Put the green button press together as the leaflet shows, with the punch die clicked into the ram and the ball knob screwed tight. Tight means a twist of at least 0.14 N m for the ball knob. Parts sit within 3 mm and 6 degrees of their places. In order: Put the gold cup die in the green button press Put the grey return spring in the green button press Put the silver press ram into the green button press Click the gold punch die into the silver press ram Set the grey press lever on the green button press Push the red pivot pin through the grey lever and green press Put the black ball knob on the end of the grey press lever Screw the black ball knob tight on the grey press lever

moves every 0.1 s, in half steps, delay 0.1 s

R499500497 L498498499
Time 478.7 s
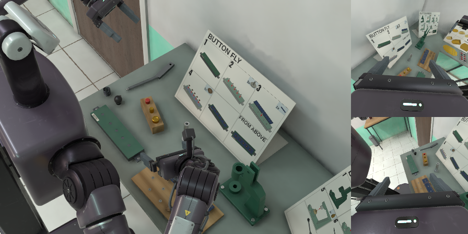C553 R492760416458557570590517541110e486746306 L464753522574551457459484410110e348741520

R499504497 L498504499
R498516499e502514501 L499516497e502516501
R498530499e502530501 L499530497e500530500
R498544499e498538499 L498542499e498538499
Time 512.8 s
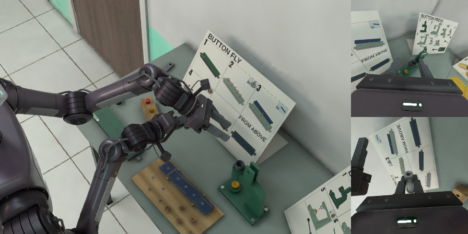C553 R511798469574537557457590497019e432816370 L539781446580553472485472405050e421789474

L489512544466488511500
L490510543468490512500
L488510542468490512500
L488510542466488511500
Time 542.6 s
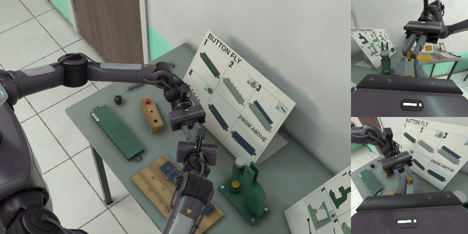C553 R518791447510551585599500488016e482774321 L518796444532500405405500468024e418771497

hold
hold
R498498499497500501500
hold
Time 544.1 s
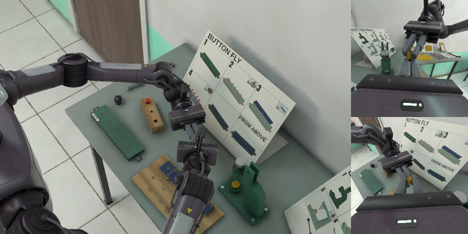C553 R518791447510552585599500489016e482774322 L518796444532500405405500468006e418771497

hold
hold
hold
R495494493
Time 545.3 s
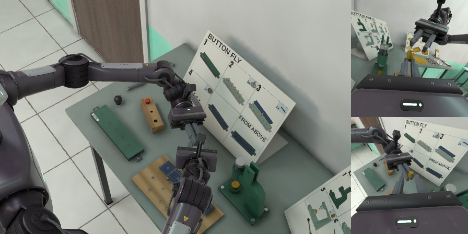C553 R517786439510552585599500489031e480771315 L518796444531501405410468470007e419771496

L494496499467498596500
L495496497467498596500
L494498499467500596500e521488479
R497500501 L494496499467500596500e512490491
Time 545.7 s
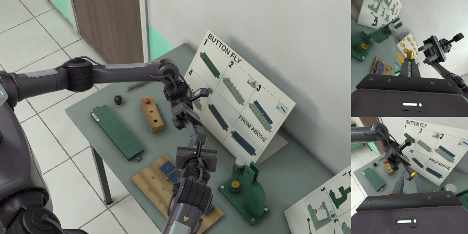C553 R517786439510552585599500489031e480771315 L518796444531501405466407488007e423770491

R497502501503500499500 L494498499467500596500e506492497
R497510498 L494496499467500596500e506492497
R496522495505500498500 L494496499467500596500e506492494
R496530495510500499500 L495498497466498598500e507496495
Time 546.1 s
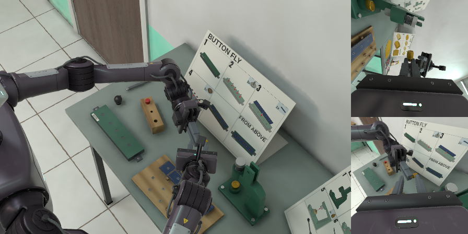C553 R517788439510550586599500489031e479771314 L518796444531501405530405509007e423770491

R497534494510500499500 L495498497466498598500e508496493
R497536494510500499500 L494498499469500597500e506492497
R497534494510500499500 L494496499469500597500e505494498
R496528495508500498500 L494496499470500586500e506494494
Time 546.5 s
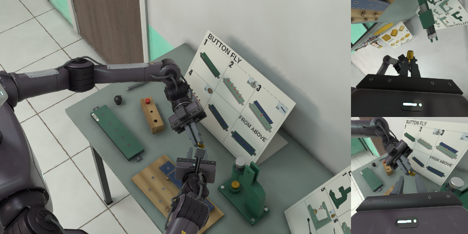C553 R517796437510544589599500489031e475774310 L518796444531501405585455527007e424770491

R497520496505500498500 L494496499477500567500
R497512498504500500500 L494496499486500542500e505494496
hold
L494498499498500503500
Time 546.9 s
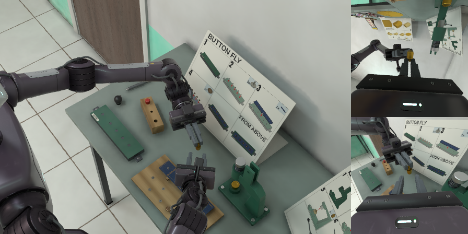C553 R517800437510540591599500489031e472776308 L518796444530501405595499530007e424769490

hold
L494498499
hold
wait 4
L492496498
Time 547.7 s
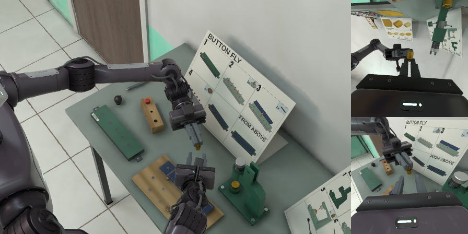C553 R517800437510540591599500489031e472776307 L518796444530501405595500530007e424769491

R496498503
hold
hold
hold
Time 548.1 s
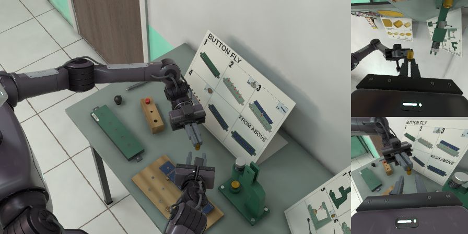C553 R516800437510540591599500489031e472776308 L517796444530501405595500530007e424770491

R497502510
R497506521
R498512533
R499514538
R500510530500502500500
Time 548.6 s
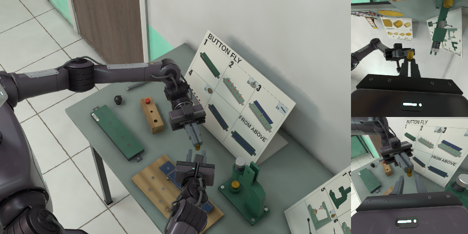C553 R517802441510540591599500489031e473779311 L518796444530501405595500530007e424770491

R498504517
hold
R496498503
R497498501500500500470
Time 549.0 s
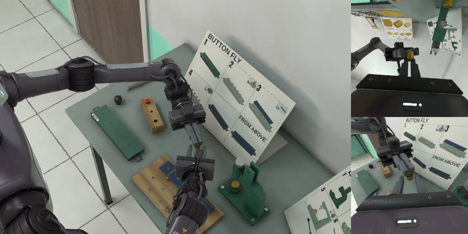C553 R517803446511540591599500488031e474781315 L518796444530501405595500530007e424770491

hold
hold
hold
hold
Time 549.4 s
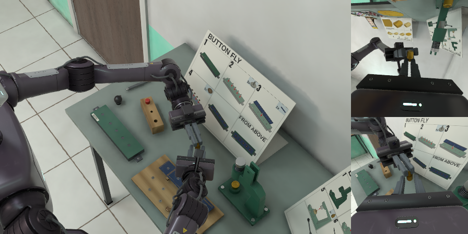C553 R517803446511540591599500488018e475781315 L518796444530501405595500530007e424770491

hold
hold
hold
L494498499500500500518
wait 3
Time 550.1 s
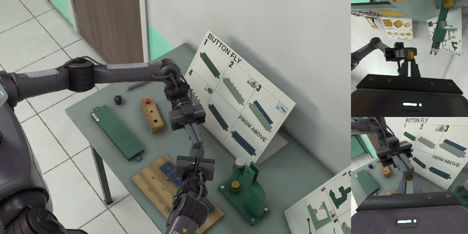C553 R517803446511540591599501488016e475781315 L517796444530501405595500530008e424770491

hold
hold
L492496502
L490496510
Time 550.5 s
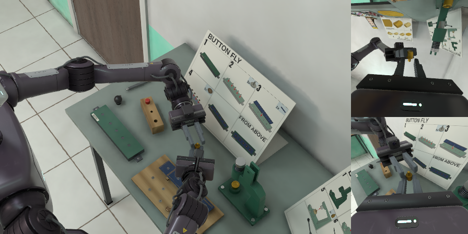C553 R517803446511540591599500488016e475781315 L517796444530501405595500530025e424770491

L486496524
L482498536
L482498536
L485496528
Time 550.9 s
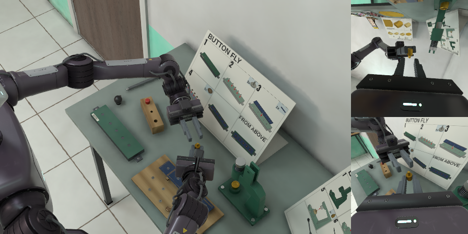C553 R517803446511540591599500488016e475781315 L515796450530501405595500530025e423768493

L487496516
L491498504
hold
hold
hold
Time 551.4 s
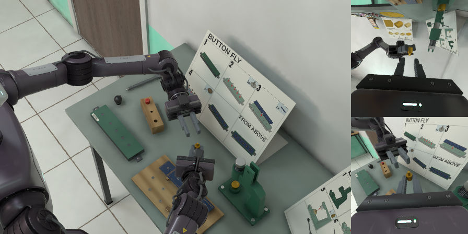C553 R517803446511540591599500488016e475781315 L514796454530501405595500530025e422767495

hold
R507510492500506500500 L491502509501494503500
R519522483500514500500 L486510522502486505510e459536528
R535542467500526500500 L477518542503478511500e419562542
R550560455498538499500 L468524562506468517500e400578541
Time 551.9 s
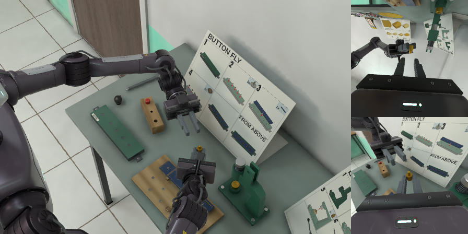C553 R519806444515540590599501483016e473781314 L514797456535502406594502535025e418771498

R561576443498546499500 L463532583509458521500
R570582436500550500500 L461536595510452524500
R563578439500548500500 L458538600511450526500
R551564448498540499500 L458540600511450526500
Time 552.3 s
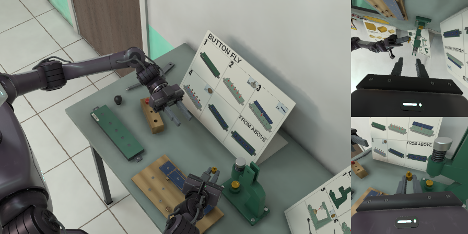C553 R533822432543541581588501453016e466785309 L507804473560515421578512562035e392788505

R535544465498528499500 L458540600509450525500
R521526479498516499500 L456542599509450525500
R510512490500508500500 L455542601511450526500
R503504495501504498500 L454540600511452526500
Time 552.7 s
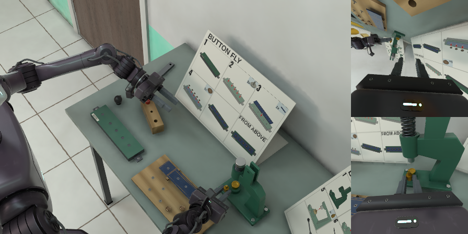C553 R541832424559541569576500435016e463790310 L498814496580535451545520587035e370792508

L452540599511452526500
R498498499500500500500 L451542601511450526500
L450540603511450526500
L448540602511450526500
